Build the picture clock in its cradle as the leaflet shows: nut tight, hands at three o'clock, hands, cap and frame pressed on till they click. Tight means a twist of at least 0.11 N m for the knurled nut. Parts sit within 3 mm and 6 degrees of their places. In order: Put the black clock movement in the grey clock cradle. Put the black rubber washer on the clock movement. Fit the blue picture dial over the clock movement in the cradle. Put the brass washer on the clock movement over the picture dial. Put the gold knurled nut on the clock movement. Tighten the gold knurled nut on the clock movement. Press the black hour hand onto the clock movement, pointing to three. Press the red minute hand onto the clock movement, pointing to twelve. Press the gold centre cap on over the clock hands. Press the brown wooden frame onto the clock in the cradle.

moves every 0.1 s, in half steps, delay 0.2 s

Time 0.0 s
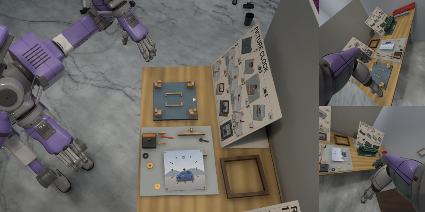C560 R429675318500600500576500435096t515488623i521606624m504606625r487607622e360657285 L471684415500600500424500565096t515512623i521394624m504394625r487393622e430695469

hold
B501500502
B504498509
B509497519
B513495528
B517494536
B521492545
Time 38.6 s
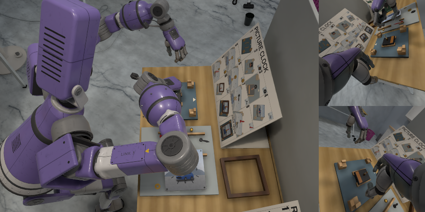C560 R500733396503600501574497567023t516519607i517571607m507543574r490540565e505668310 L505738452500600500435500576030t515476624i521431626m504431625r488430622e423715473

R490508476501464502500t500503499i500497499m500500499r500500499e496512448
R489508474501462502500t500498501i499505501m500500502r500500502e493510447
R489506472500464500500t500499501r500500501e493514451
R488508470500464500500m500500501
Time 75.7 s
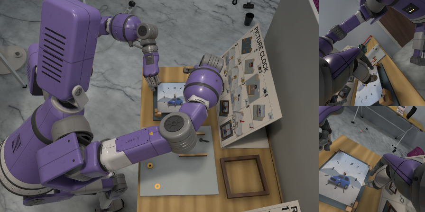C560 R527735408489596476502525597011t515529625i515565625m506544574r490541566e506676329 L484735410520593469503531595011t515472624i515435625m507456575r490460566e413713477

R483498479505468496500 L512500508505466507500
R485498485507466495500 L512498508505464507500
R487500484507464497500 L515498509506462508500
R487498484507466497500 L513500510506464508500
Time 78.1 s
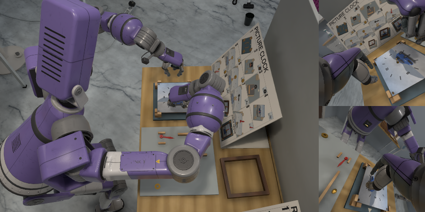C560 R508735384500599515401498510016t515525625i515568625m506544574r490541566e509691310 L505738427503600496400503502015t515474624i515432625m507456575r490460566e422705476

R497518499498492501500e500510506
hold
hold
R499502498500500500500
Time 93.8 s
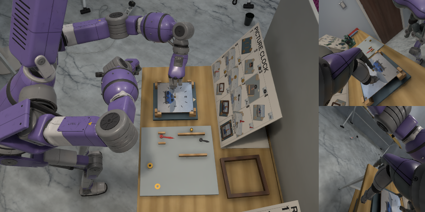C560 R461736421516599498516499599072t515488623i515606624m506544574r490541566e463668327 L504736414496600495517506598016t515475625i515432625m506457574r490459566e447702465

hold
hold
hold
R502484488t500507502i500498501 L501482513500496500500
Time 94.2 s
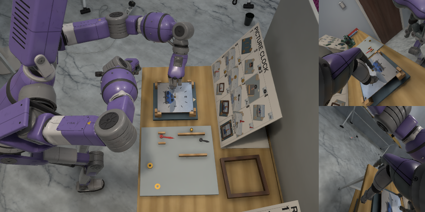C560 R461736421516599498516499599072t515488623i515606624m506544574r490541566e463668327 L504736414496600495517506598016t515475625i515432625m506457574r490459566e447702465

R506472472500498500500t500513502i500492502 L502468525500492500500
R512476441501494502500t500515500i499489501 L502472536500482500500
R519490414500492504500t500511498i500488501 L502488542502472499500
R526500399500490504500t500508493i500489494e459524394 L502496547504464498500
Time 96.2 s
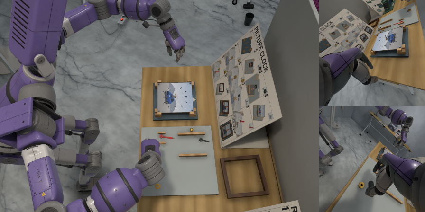C560 R482741331503600502490499600019t516523606i517570607m506543573r490541565e422692271 L505738452500600499435501576016t515475625i515432625m506457574r490459566e424704497

R520526412495492504500e514494507 Le502500499
R513530443496494502500
R508530473498496501500
R503522490
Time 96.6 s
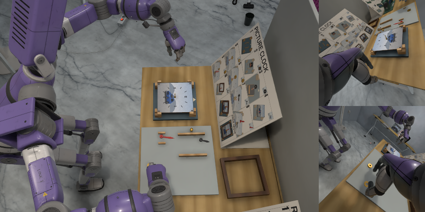C560 R486746310500600501484499599022t517521606i517573608m506543574r490541566e423693272 L505739452500600499436501576016t515475625i515432625m506457574r490459566e424705497

hold
hold
hold
hold
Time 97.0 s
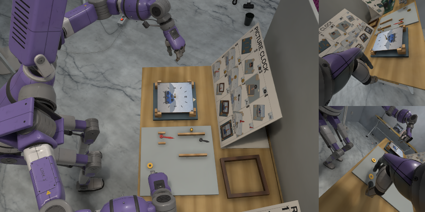C560 R487750306499600501482499598022t517521606i517573608m506543574r490541566e424693272 L505738452500600499436501576016t515475625i515432625m506457574r490459566e424705497

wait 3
R505510513t501505500i501495500
R510520524499500498500
R510526524i500495500
R507528517t500502500
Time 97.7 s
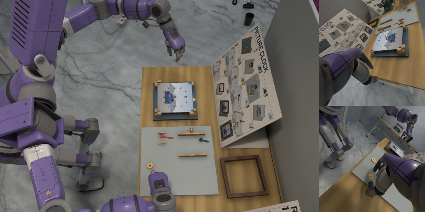C560 R487750307500600500482500598021t517522606i517572608m506543574r490541566e425693273 L505738452500600499436501576016t515475625i515432625m506457574r490459566e424705497

R504524509
R502520504t499498500i500499500
R500510500t500500499i501496499m500500499r500500499
Rt500501500i500499500m499500500r500499500
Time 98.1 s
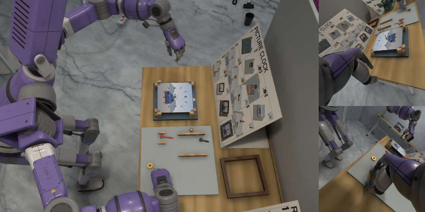C560 R489756311500600500482500598014t517526606i517567608m506543574r490541566e427694274 L505738452500600499436501576016t515475625i515432625m506457574r490459566e424705497

Ri500499500
Ri499502501m500500501r500500501
Rt500502500i500498501
Rt500505500i500496501
hold
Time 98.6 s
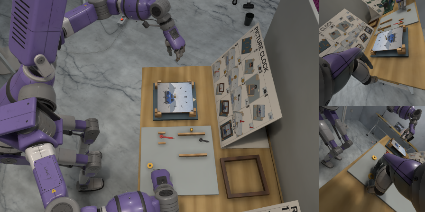C560 R489757311500600500482500598012t517527606i518565607m506543574r490540566e427694274 L505738452500600499436501576016t515475625i515432625m506457574r490459566e424705497

Ri500496500 L502500499
Rt501502500i501496500
Rt500498500i500499500
Rt500501499i500498499m500500498r500500498
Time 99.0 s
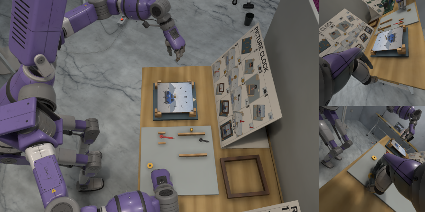C560 R489757311500600500482500598007t517531606i518562607m506543574r490540566e427694274 L506738452500600499436501576016t515475625i515432625m506457574r490459566e424705497

Rt500502498i500497498m500500497r500500497
Rt501503499i501496499m500500497
Rm500500497r500500497
R500492500m500500497r500500497
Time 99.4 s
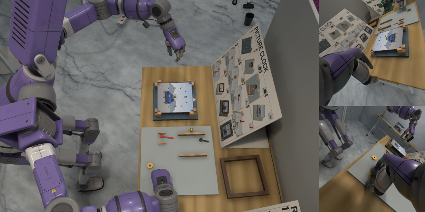C560 R489757311500600500482500598007t517531606i518562607m506543572r490540564e427694274 L506738452500600499436501576016t515475625i515432625m506457574r490459566e424705497

R501478502m500500497
R504462520500502500500t499503498m500500497r500500497
R507456545500506500500
R515460574500510500500m500500497r500501498
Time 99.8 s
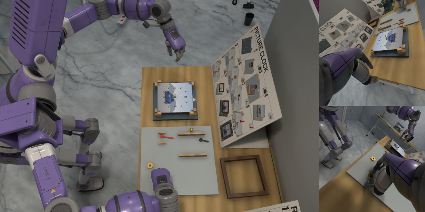C560 R489754311500600500482500598006t518531607i518561608m506543569r490540561e427693274 L506738452500600499436501576016t515475625i515432625m506457574r490459566e424705497

R522470595500516500500e528480516 Le502500499
R522478606500518500500t500501499i500497498m500501498r500501499
R521480608500520500500i500496498m500501500
R519484609502518499500t500502499
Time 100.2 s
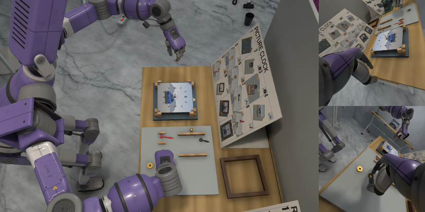C560 R493746328500600499491501600006t518531606i518562608m506543565r490541559e431691276 L506738452500600499436500576016t515475625i515432625m506457574r490459566e424705497

R520484611502516499500i501495498e548480539
R520484613502516499500r500501500e551476544
R521484610502516499500m500500499r500501499e551472550
R521486608502516499500e551476555
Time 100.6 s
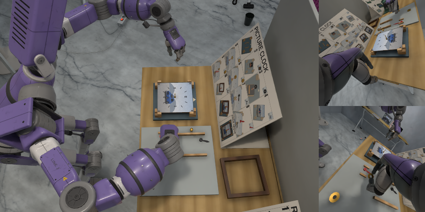C560 R497742352500600499504501600007t518531607i518561608m506544565r490542558e440687283 L506738452500600500436501576016t515475625i515432625m506457574r490459566e424705497

R523484609502516499500e548474560
R521484610502518499500e547470567
R521486610500518500500e546470576
R519490600500518500500e539474573
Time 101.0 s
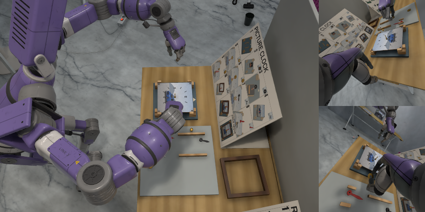C560 R501739375499600500516500599007t518531607i518561608m506544565r490543557e451681295 L506738452500600500436500576016t515475625i515432625m506457574r490459566e424705497

R516494582501518497500e528476564
R512498560501514497500e517480547
R508500540
R508500529502504499500i501496498
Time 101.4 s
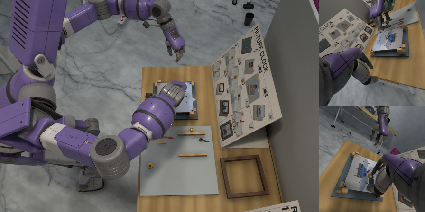C560 R505737395500600500529500596007t518531607i518561608m506544565r490543557e459675310 L506739452500600499436501576016t515475625i515432625m506457574r490459566e424705497

R506502526t499501499i500497498m500500501r500499501
R504506524m500500502r500499502
R504510524499502498500m500500503
R504516516499504498500r500500502
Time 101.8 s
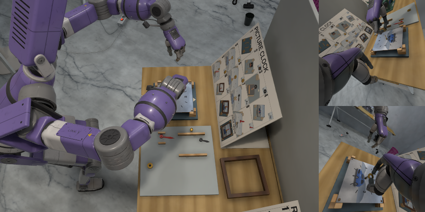C560 R506738402500600500531500595007t518531607i518561608m506544565r490542558e462674317 L506738452500600499436501576016t515475625i515432625m506457574r490459566e424705497

R502520506500504500500
R500516500
hold
hold
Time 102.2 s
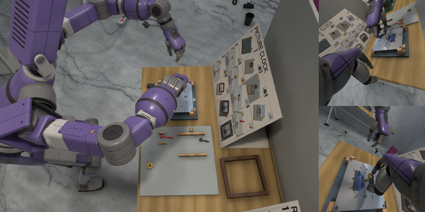C560 R507741405500600500533500594007t517531607i518561608m506544567r490542560e463675320 L506738452500600499436501576016t515475625i515432625m506457574r490459566e424705497

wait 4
R501502497
R502508495
R500522496
R499530498e504508505
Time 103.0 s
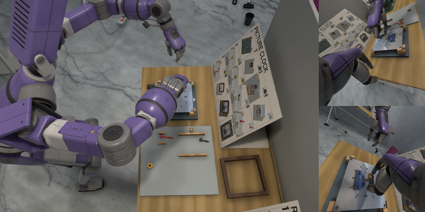C560 R507742404500600500533500594007t517531607i518561608m506544567r490542560e463675320 L506738452500600499436501576016t515475625i515432625m506457574r490459566e424705497

R500522500
hold
R500502500
hold
